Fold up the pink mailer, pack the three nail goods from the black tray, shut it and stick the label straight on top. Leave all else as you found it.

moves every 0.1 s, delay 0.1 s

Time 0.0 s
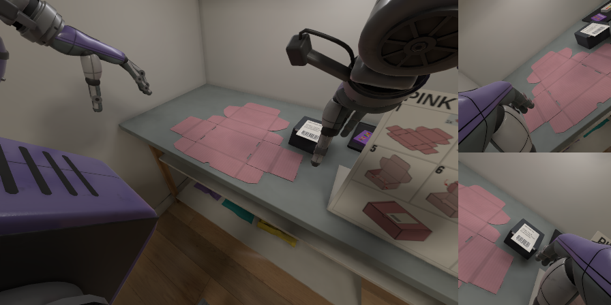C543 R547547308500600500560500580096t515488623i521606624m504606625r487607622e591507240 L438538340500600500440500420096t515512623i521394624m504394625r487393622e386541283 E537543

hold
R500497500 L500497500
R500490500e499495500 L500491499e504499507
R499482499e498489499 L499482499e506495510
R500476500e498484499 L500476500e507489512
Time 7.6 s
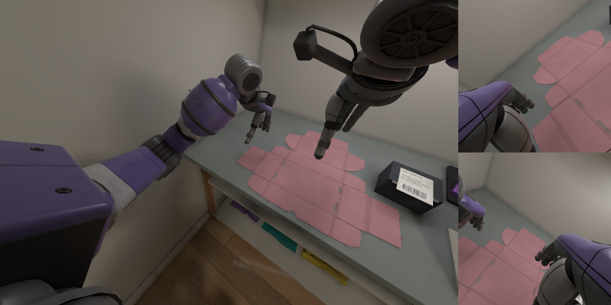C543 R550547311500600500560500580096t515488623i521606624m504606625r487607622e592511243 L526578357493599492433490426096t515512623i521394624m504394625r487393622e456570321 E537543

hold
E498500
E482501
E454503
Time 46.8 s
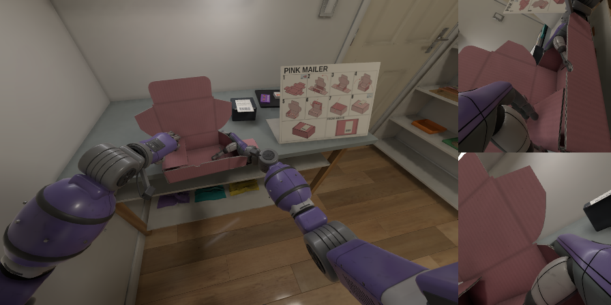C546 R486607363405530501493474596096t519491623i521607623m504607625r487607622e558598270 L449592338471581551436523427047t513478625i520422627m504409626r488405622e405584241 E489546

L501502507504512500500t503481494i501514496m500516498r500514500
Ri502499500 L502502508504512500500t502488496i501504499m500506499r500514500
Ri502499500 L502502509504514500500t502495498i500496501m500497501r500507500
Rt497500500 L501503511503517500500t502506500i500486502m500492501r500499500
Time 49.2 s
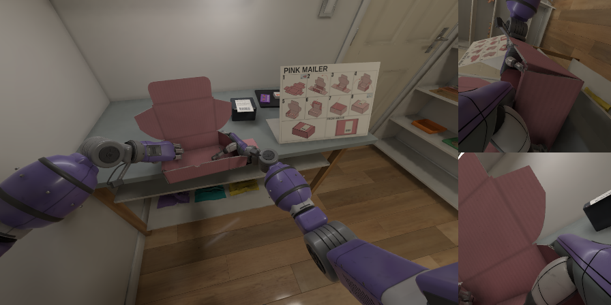C546 R486607363405530501493474596096t519491623i521607624m504607625r487607622e558598270 L445606347488579561402501480032t515473623i521425625m504428625r488429622e395568249 E489546

L498501501t501491498i500508499m500505499r500503500
L498501501500498501500t501490498i500508499m500504500r500503500
L498501501500497501500t502489498i500508499m500503500
L498501501i500507499m500503500r500503500
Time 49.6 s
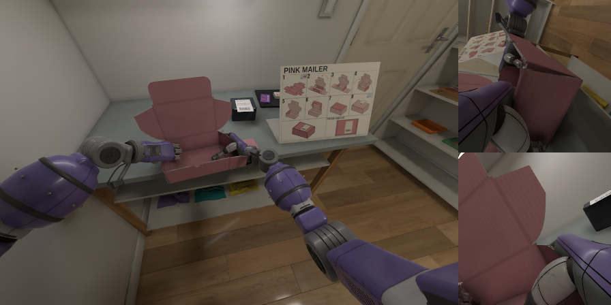C546 R486607363405530501493474596096t519491623i521607624m504607625r487607622e558598270 L444606347484579560403499476021t515468623i521431625m504433624r488433622e395568249 E489546

Ri500503499 L497502501500498501500t501490498i500508499m500504500r500503500
Ri500503498 L497502501500497501500t501487496i500510498m501505499
L497502501499497501500t501487496i499511497
Ri501500499 L496503501499497501500t502484495i499514497m501508498r500503500
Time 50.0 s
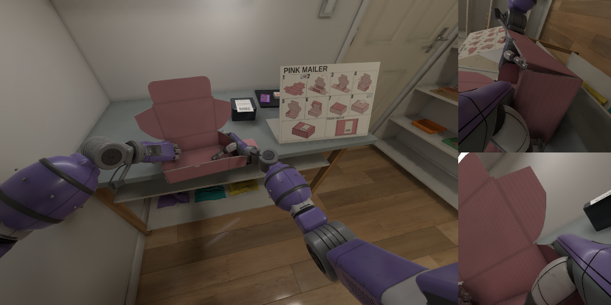C546 R486607363405530500492474596096t519492623i521609623m504607625r487607622e558598270 L444606347482578559404499473019t515466623i521431625m504434625r488436622e395568249 E489546

L496502501500498499500t502484494i499514496
L496502501501499496500t503483494i500514496m500508497
Ri501500500 L496502501501500495500t503482493i500514496m500509497r500505498e496498496
L497501501501500495500t503482493r500505498
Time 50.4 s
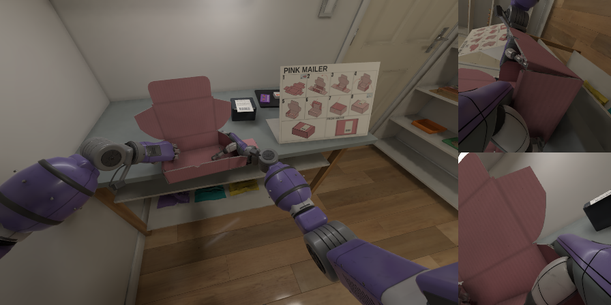C546 R486607363405530501493474596096t519492623i521608623m504607625r487607622e558598270 L443606347484579559404502471013t515464622i521436624m504436624r488437622e395568248 E489546

L498501501502499495500t503482493i499512497r500505498
L499500501502499495500t503482493m500506498r500504499
Ri501500500 L500500501501500497500t504481493i499508498m500507498
Lt504479492i500509497m500508498r501505498
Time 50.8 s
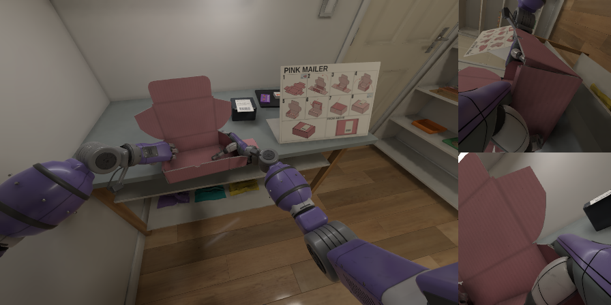C546 R486607363405530501493474596096t519492623i521608623m504607625r487607622e558598270 L442606347488579561405509471005t515460621i521441623m504440624r487439621e394569246 E489546

Ri500499500 Lt504478490i500510496m500509497r501506498
Lt504476489i500512496m500510496
Lt505475488i499513495
Lt505474487m501511495r500506498
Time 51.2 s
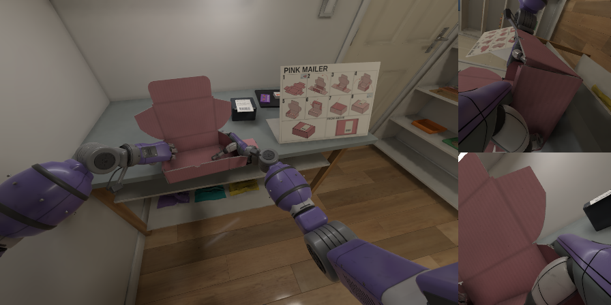C546 R486607363405530501493474596096t519491623i521607623m504607625r487607622e558598270 L442606347489579561405509471004t515460622i521442624m504441624r488440621e394568246 E489546

Ri501499500 Lt504479491i499510496m501508497r500505498
L500501502502502500500t501493498i500503499m500503499r500501499
L500500502504504500500t500501500i501499500m499499500r500499500
L500500501505505500500t500501500i500498500m499498500r500498500
L500501501506505500500t500501500i500498500m500497500r500497500
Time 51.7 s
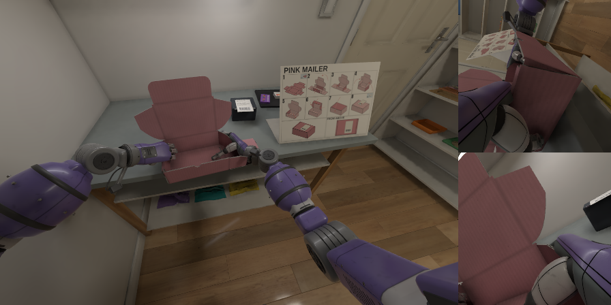C546 R486607363405530501493474596096t519491623i521607624m504607625r487607622e558598270 L443606347491576564404510475007t516463623i522441624m504440625r488439621e393569245 E489546

Ri501500499 L500504501505505501500t499500499
L499507500503504501500
Ri500501499 L499512500t499497499i500501500
Ri500501499 L499517499501502500500t499496499
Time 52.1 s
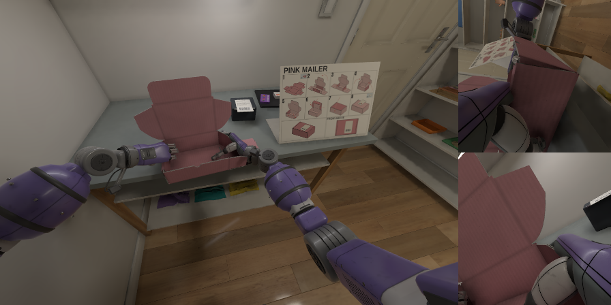C546 R486607363405530501493474596096t519491623i522607624m504607625r487607622e557598270 L443606348494573568403510480012t516466623i521440624m504438625r488436621e393569245 E489546

Ri500501499 L498521499
L498524499t499495498
L498525499t500494498
Ri501501499 Lt501493498
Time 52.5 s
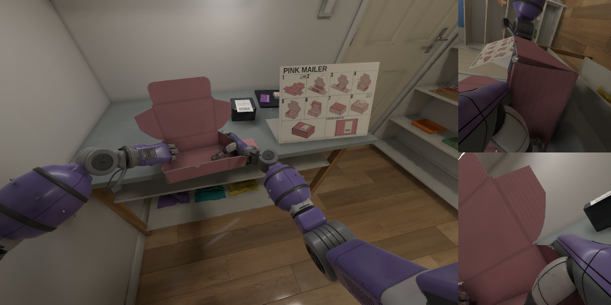C546 R486607363404529501493474596096t518492623i521607624m504607625r487607622e557598271 L443607348494574567403511479012t513466623i521441624m504438625r488436621e394569246 E489546

Ri501501499
Lt503492498
Ri501501499
hold
Lt504491498
Lt503501501i500498501m500502500r500502500
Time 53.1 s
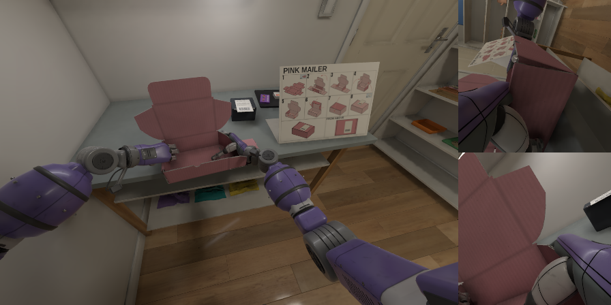C546 R486607363404529501493474596096t518492623i521607623m504607625r487607622e557598271 L443607348494575566403511479011t513466623i521441624m504438625r488436621e394569246 E489546

L499522499504501506500t502504502i500500502m500504501r500504500
L499521500503499510500t502504501i500501501
L500520500502499511500i500504500m500504500r500504500
Ri501502499 L499517500502498511500i500506500m500506500r500504500
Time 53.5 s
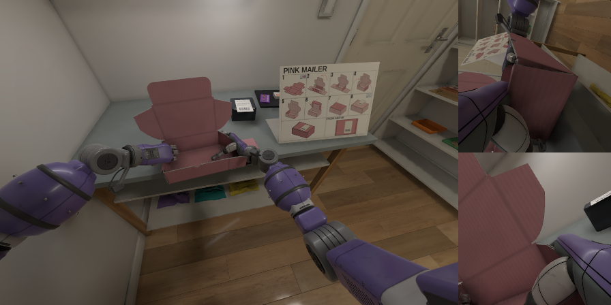C546 R486607363404529501493474596096t518492623i521607624m504607625r487607622e557598270 L443607348486575564403502476013t515470624i521441625m504442626r488440621e394569248 E489546

L499516500501497512500t500501500r500504500
L498514500501496511500i500506500m500505500r500504500
L495514501501497508500t500499500m500501499r500505500
Ri501503498 Lt501485496i500508496m501503498r500507500
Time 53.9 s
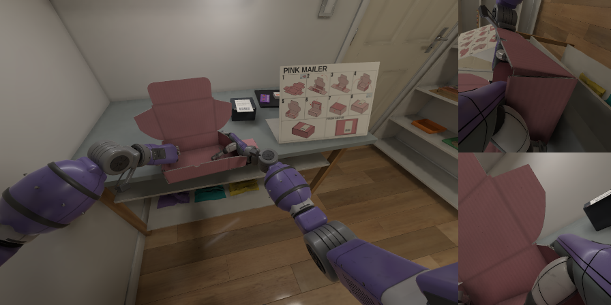C546 R486607363405530501493474596096t518492623i521607624m504607625r487607622e557598270 L444607348475572565404491473009t515471624i520446626m504447625r488446621e396570249 E489546

Lt503473490i499515493m501506496
Lt504465484i499520489m501509495
R499506499 Li499518491r501505498
R501502501 Lm500509496r501506497
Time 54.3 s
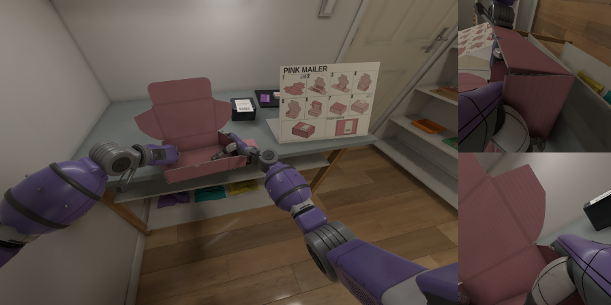C546 R486607363405530501493474596096t518492623i521607624m504607625r487607622e557598270 L444608348474572564405490472004t515466623i520448624m505448624r487449622e396570249 E489546

R505496502502498503500t495505502i501501500m500496501r500497500 L496512499499500501500
R509492503502497503500t496509501i500499500m500490500r500492500 L496513499
R512491504501497502500t499511501m500487500r500488500
R514494503501497500500t501508500m500488500r500488500
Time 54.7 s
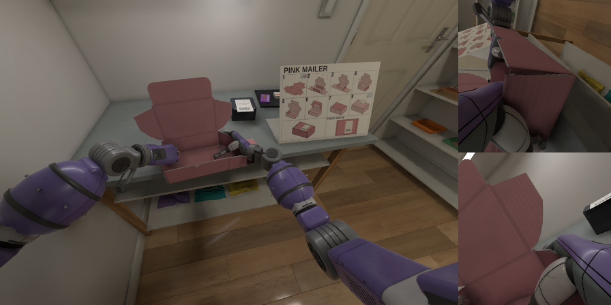C546 R489604363404528498490473596086t514501625i521606624m504598625r488599622e559597271 L444608348474571565404490472003t516467623i521448624m503449624r487450622e396570249 E489546

R516496502501497500500t501507499m500487500r500488500
R516498502500498499500t500498500i500495502m500499500r500496500
R514498502501498498500t501513500i500482503m500495500r500496500
R512497501503499493500t500504500i500493501
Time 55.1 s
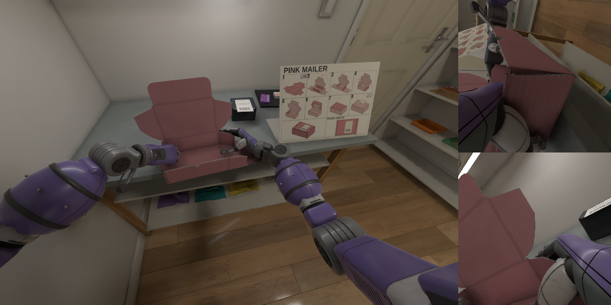C546 R496602364405529495486472595075t515505625i521600626m504590625r488590622e563595272 L444608348474571565404490472003t516467623i521448624m503449624r487450622e396570249 E489546

R510499500504500489500t500503499i500493499m500495500r500495500
R507499499505500485500t500498499i500494499
R505499499506500483500t500499500i500493500m500499500r500498500
R504499500507500482500t500515499i500494501m500495500r500499500
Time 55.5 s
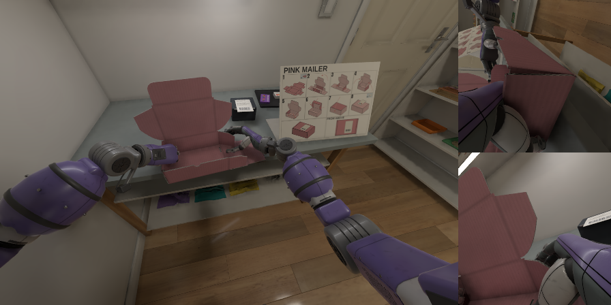C546 R500602363412548498480469593063t515509624i521589625m504585625r488585622e571593273 L444608348474571565404490472003t516467623i521448624m503449624r487450622e396570249 E489546

R504500499507500482500t501528496i500490501m500491499r500499500
R504500499507500482500t501524496m500493499
R504499499507500482500t500487501i500496499m500504500r499500500
R504499499507500482500r500501500
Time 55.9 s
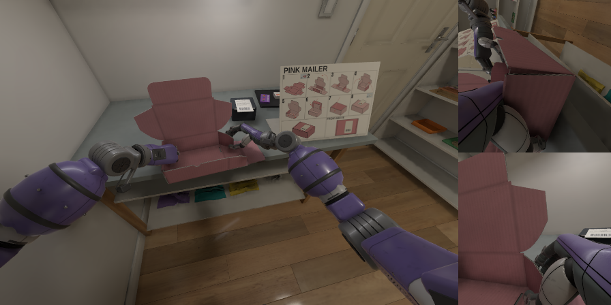C546 R503602363431572505471465589043t516524623i521583626m504581625r487584622e578589274 L444608348474571565404490472003t516467623i521448624m503449624r487450622e396570249 E489546

R504500499507500482500i500502499m500506501
R504500499507500481500
R504500499507500482500
R503500499507500482500
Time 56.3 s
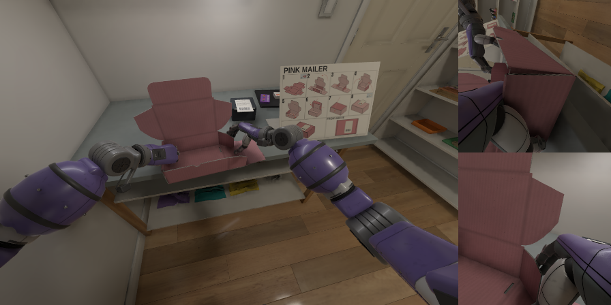C546 R506602362450586513463465586061t515509625i521585625m504585625r488585622e580586276 L444608348474571565404490472003t516467623i521448624m503449624r487450622e396570249 E489546

R503501499507500482500
R503501499507500482500
R503501499507501482500
R503501498507501482500
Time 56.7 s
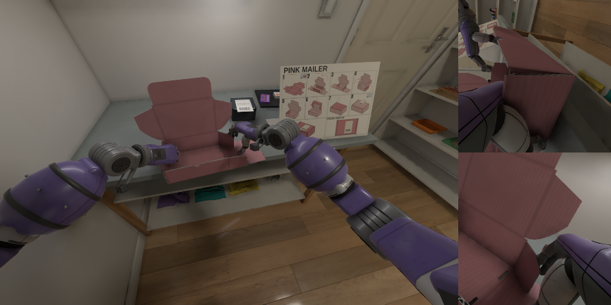C546 R508603362474594523454467583061t515509625i521585625m504585625r488585622e580585278 L444608348474571565404490472003t516467623i521448624m503449624r487450622e396570249 E489546

R501502496506500483500i500499500
R494501490503497487500
R484500482500494491500
R475500480499494495500
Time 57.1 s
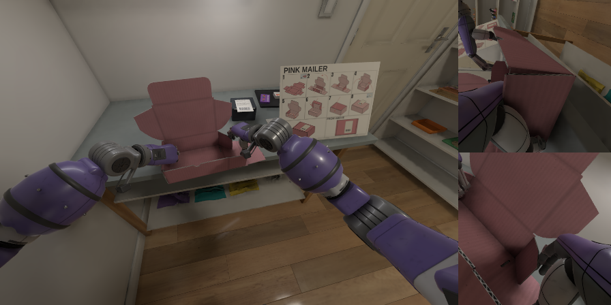C546 R507603357492596527445473579061t515509624i521584625m504585625r488585622e578585279 L444608348474571565404490472003t516467623i521448624m503449624r487450622e396570249 E489546

R468501484500495498500i501499500
R464502491500496499500
R461501498
R465500505500500500500
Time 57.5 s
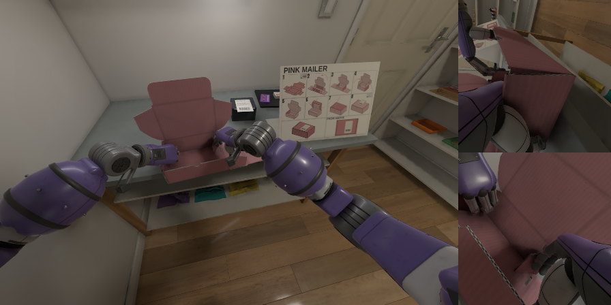C546 R493603353493596527441474576060t515509624i521583625m504584625r488585622e569587282 L444608348474571565404490472003t516467623i521448624m503449624r487450622e396570249 E489546

R471500508499502501500i500501501
R483500507i500501500
R497501503500500500500
R519502497501498499500e522497496
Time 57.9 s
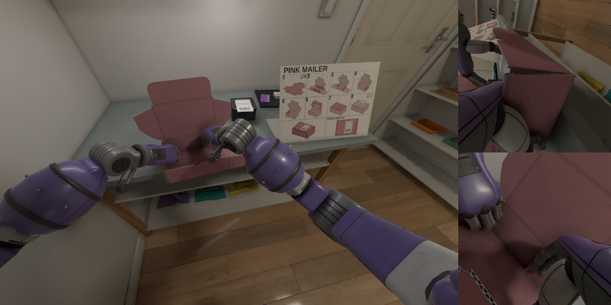C546 R486603354492596527442474577060t515509624i521584625m504584625r488585622e562587284 L444608348473572565405490472003t516467623i521448624m503449624r487450621e396570249 E489546

R538502494500497499500
R547501499500500500500m500501500
R546501506499503501500
R529501507499503501500
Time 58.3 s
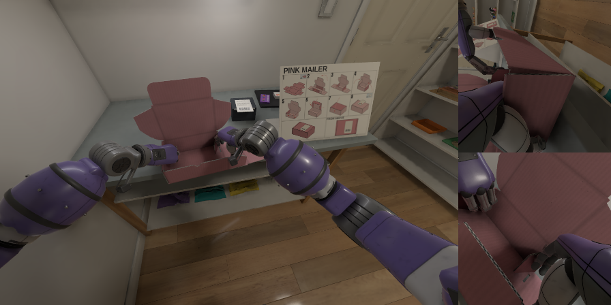C546 R503603354492596527442474577060t515509624i521584625m504584625r488585622e577585279 L444608348473571565405490472003t516467623i522448624m503449624r487450621e396570249 E489546

hold
hold
R499501501
hold
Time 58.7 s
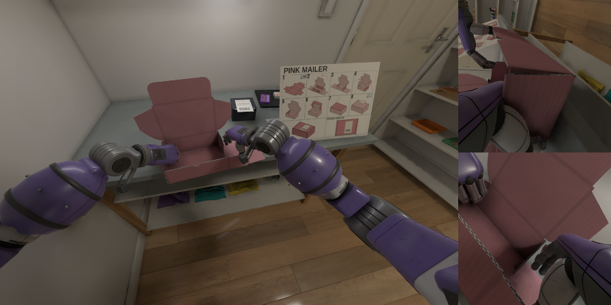C546 R505603355492596527443474578061t515509624i521584625m504585625r488585622e579585279 L444608348473571565405490472003t516467623i522448624m503449624r487450621e396570249 E489546

hold
R499502502
hold
hold
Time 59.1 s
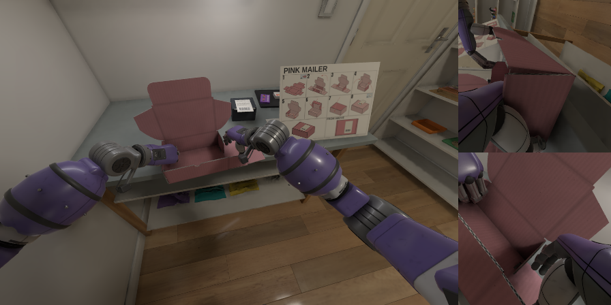C546 R505603355492596527443474578061t515509624i521584625m504585625r488585622e579585279 L444608348473572565405490472003t516467623i522448624m503449624r487450621e396570249 E489546

R499501501
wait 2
R519500507500501500500
R538498509500502501500
R539500498502506503500
R527502482504510505500
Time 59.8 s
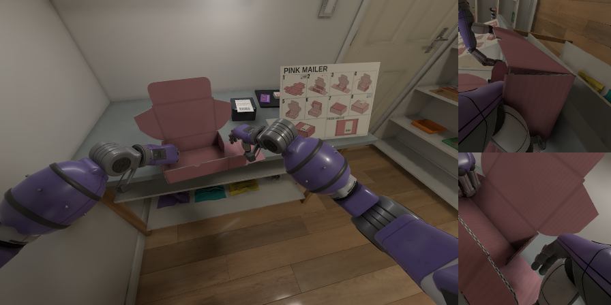C546 R515602357492596527445473579061t515509624i521584625m504585625r488585622e587583274 L444608348473572565405490472003t516467623i522448624m503449624r487450621e396570249 E489546

R518505469505513506500
R514506462505515507500
R512507458504513506500
R510507458503510504500
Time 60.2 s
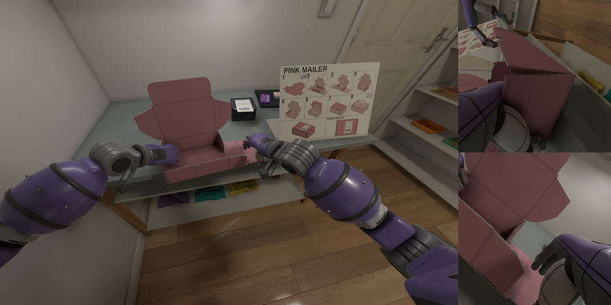C546 R523604343489592536464462585061t515509624i521584625m504585625r488585622e593590255 L444608348474572565405490472003t516467623i522448624m503449624r487450621e396570249 E489546

R499506466
R487504478500502500500
R480502498499500499500
R479499516498499499500
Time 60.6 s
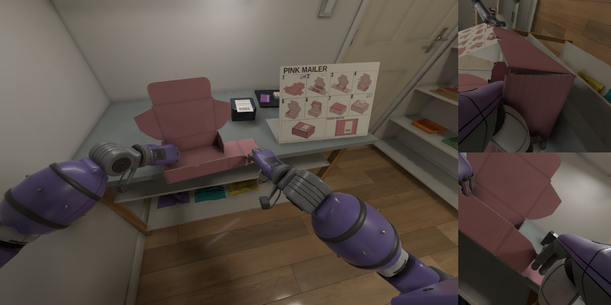C546 R520606331489591539471460587061t515509624i521584625m504585625r488585622e590594247 L444608348473572565405490472003t516467623i522448624m503449624r487450621e396570249 E489546

R479497527496498498500e479501536
R477497529494497497500e478498540
R471496523494496497500i500501500e474498538
R467496515494495497500i500502500
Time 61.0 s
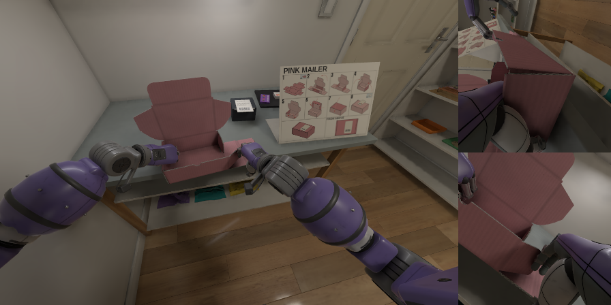C546 R512605340491594533467466588060t515509624i521583625m504585625r488585622e580595263 L444608348473572565405490472003t516467623i522448624m503449624r487450621e396570249 E489546

R464496505494494496500
R464497496494493496500
R468499486495494497500i500502501
R474500479496495498500
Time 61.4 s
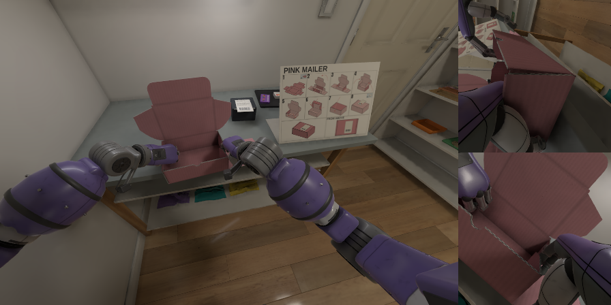C546 R497603339493597523457476587061t515509624i521585625m504585625r488585622e569594272 L444608348473572565405490472003t516467623i522448624m503449624r487450621e396570249 E489546

R481501475497497498500
R488502477498498498500
R494502486i500499500
R500501499i500498499
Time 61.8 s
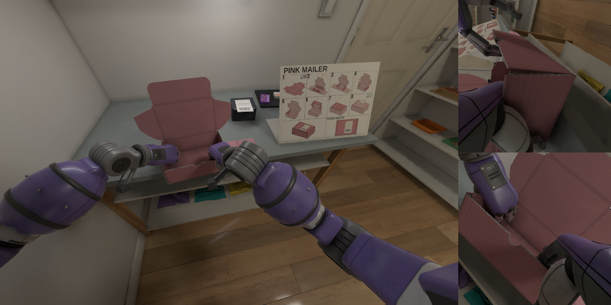C546 R491603330495598520454479586062t515509624i521586626m504585625r488585622e565596271 L444608348474572565405490472003t516467623i522448624m503449624r487450621e396570249 E489546

R510500519501501501500
R521500535503503502500
R534502533505506504500i500499500
R539503522506507504500
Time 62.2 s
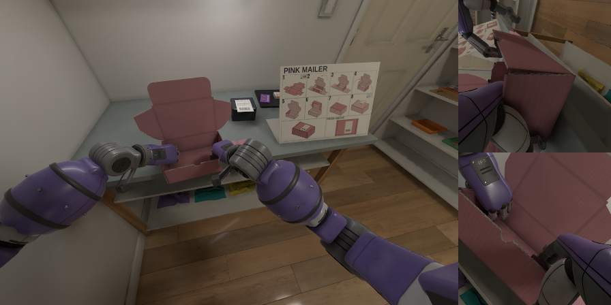C546 R497603339493597523457476587061t515509624i521584625m504585625r488585622e571594271 L444608348474572565405490472003t516467623i522448624m503449624r487450621e396570249 E489546

R528502511505505503500e523497489
hold
hold
hold
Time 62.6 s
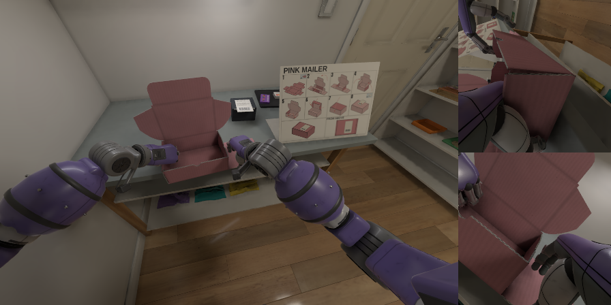C546 R507603343491595529463470588061t515509624i521584625m504585625r488585622e577594268 L444608348474572565405490472003t516467623i522448624m503449624r487450621e396570249 E489546

hold
hold
R506500501t500499500i500502500m500502500r500501500 L497509499
R512498501t500493500i500508500m500507500r500507500 L497505499
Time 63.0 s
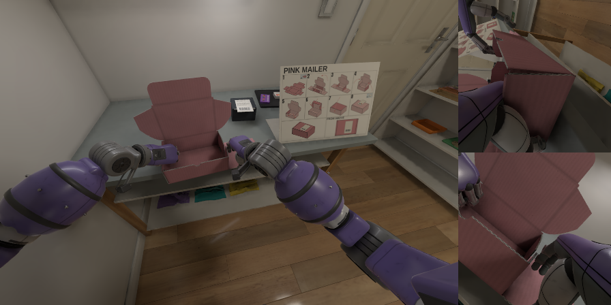C546 R507603343491595529463470588061t515509624i521584625m504585625r488585622e577593267 L444608348473572565405490472003t516467623i522448624m503449624r487450621e396570249 E489546

R515497501t500487500i500513500m500513500r500513500 L500504502499502501500
R515497501t500483500i500514501m500516500r500515500 L504503505499504501500
R516498500t500485499i500514499m500515500r500514500 L507503508499505500500
R515498500i500509498r500510500 L510503510500505500500
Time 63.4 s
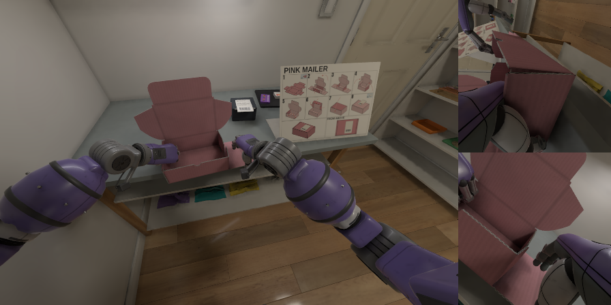C546 R513602343491595529463470588091t515494624i521600626m504599626r488600622e583591265 L445608349475572565404489476003t517467623i522448624m503449624r487451621e397569251 E489546

R509499500 L510504509500506500500
R503500501 L509505507499505500500
L505509504499503500500
L502513501
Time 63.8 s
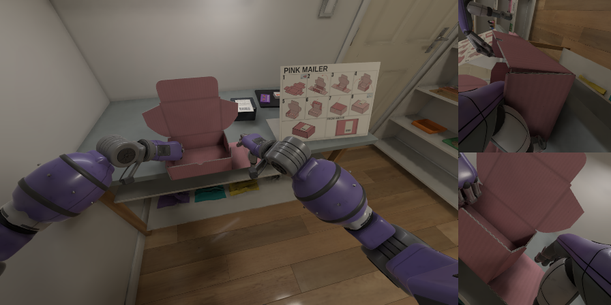C546 R516601343491595529463470588096t515488623i521602625m504606626r487607622e585591265 L448608353480572566402489482003t516467623i522449624m503449624r487451621e400569254 E489546

L501513500
hold
hold
hold
R514494488
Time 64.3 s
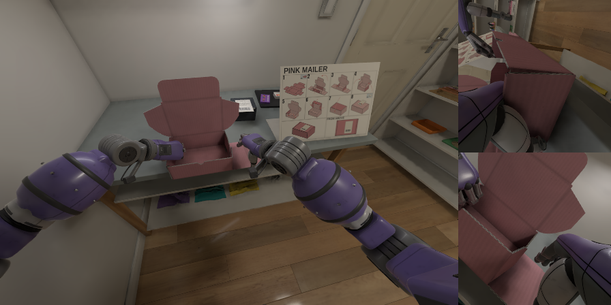C546 R517602343491595529463470588096t515488623i521602625m504606626r487607622e585591265 L449608353480572567402489483003t516468623i522449624m503450624r488451621e400569255 E489546

R527489476501501501500
R527494476503503504500
R519505483506506507500
R512514488508508509500
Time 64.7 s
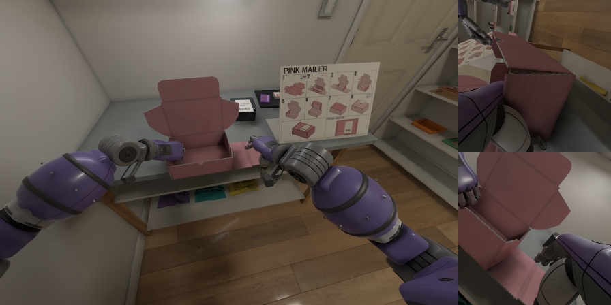C546 R525599335489594533467465588096t515488623i521602625m504606626r488607622e595589253 L448608353480572567402489483003t516468623i522450624m503450624r488451621e400569255 E489546

R509519490510510511500
R508521491510510512500
R508521491510510511500
R508521491510510511500
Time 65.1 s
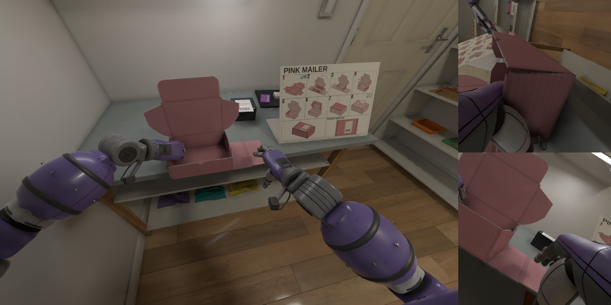C546 R529606331480586548486449585096t515488623i521602625m504606626r488607622e591596230 L449608353480572567402489483003t516468623i522450624m503450624r488451621e400569255 E489546

R507521491510510511500
R507521492510510511500
R508523493510510510500
R509525499508508508500
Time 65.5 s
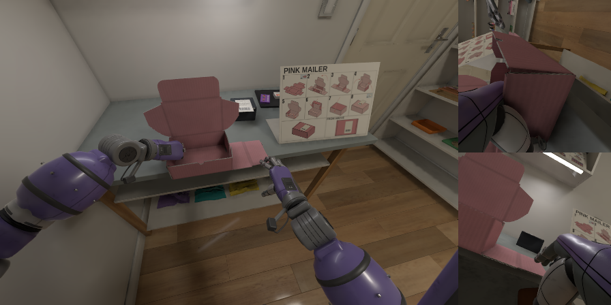C546 R533615327475572565509435575096t515488623i521602625m504606626r488607622e572601208 L449608353480572567402489483003t516468623i522450624m503450624r488451621e400569255 E489546

R510528507505505505500
R509527515502503503500
R507522520
R503512522
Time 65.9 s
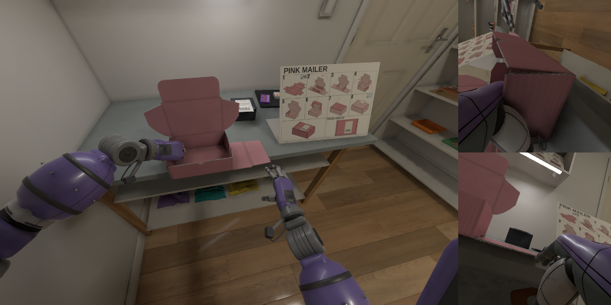C546 R536624330474567570516432571096t515488623i521602625m504606626r488607622e561604209 L449608353480572567402489483003t516468623i522450624m503450624r488451621e400569255 E489546

R499500521
R495484513499500502500
R493471505498500504500e520498509
R492465500498499506500
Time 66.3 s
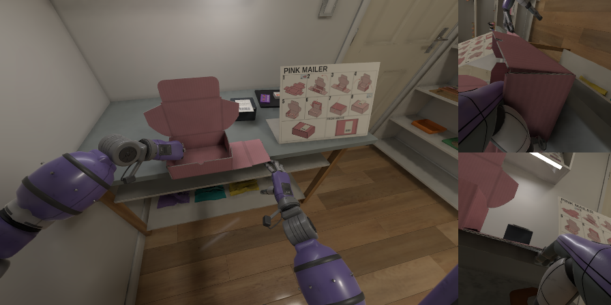C546 R536622337473567569518433572096t515488623i521602625m504606626r488607622e565604215 L449608353480572567402489483003t516468623i522450624m503450624r488451621e400569255 E489546

R491464500498499506500
R487467500497500506500
R483470500497500506500i501506498
R478474499497499506500i501507498
